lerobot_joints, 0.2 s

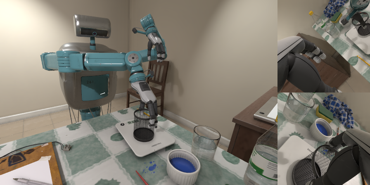R joints 115 -1 -92 47 -118 75 -113, 750 -25 95, 0 0 -100, 97 -24 0, 78, tips 15 3 125, 22 99 127, 3 94 126. L joints 122 46 -57 111 82 -106 53, 539 201 290, 0 0 -100, -99 13 0, 77, tips 15 -1 124, 21 -92 125, 4 -93 125. Torso joints 107. Camera 1081 -334 346, -74 59 -32, 62 79 3
{"right_j1.pos": 115.2, "right_j2.pos": -1.3, "right_j3.pos": -92.3, "right_j4.pos": 47.5, "right_j5.pos": -117.7, "right_j6.pos": 75.5, "right_j7.pos": -113.5, "right_grip.pos": 81, "right_thumb_x.pos": 15.2, "right_thumb_y.pos": 3.3, "right_thumb_z.pos": 124.9, "right_index_x.pos": 21.8, "right_index_y.pos": 98.5, "right_index_z.pos": 126.5, "right_middle_x.pos": 3.4, "right_middle_y.pos": 93.8, "right_middle_z.pos": 125.6, "left_j1.pos": 122.3, "left_j2.pos": 45.5, "left_j3.pos": -56.7, "left_j4.pos": 110.7, "left_j5.pos": 81.5, "left_j6.pos": -106.2, "left_j7.pos": 52.9, "left_grip.pos": 80, "left_thumb_x.pos": 15.5, "left_thumb_y.pos": -0.7, "left_thumb_z.pos": 124.3, "left_index_x.pos": 21.1, "left_index_y.pos": -91.7, "left_index_z.pos": 125.4, "left_middle_x.pos": 4.2, "left_middle_y.pos": -93.3, "left_middle_z.pos": 125.3, "t1.pos": 106.7}

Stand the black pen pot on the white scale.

{"right_j1.pos": 115.4, "right_j2.pos": -1.2, "right_j3.pos": -92.2, "right_j4.pos": 47.8, "right_j5.pos": -117.7, "right_j6.pos": 75.7, "right_j7.pos": -113.4, "right_grip.pos": 85, "right_thumb_x.pos": 15.2, "right_thumb_y.pos": -0.7, "right_thumb_z.pos": 124.9, "right_index_x.pos": 21.7, "right_index_y.pos": 100.2, "right_index_z.pos": 126.1, "right_middle_x.pos": 3.4, "right_middle_y.pos": 98.3, "right_middle_z.pos": 125.6, "left_j1.pos": 120.0, "left_j2.pos": 45.9, "left_j3.pos": -57.8, "left_j4.pos": 109.5, "left_j5.pos": 82.5, "left_j6.pos": -99.7, "left_j7.pos": 44.5, "left_grip.pos": 58, "left_thumb_x.pos": 15.4, "left_thumb_y.pos": -13.6, "left_thumb_z.pos": 124.3, "left_index_x.pos": 21.1, "left_index_y.pos": -80.4, "left_index_z.pos": 125.5, "left_middle_x.pos": 4.2, "left_middle_y.pos": -81.2, "left_middle_z.pos": 125.3, "t1.pos": 104.7}
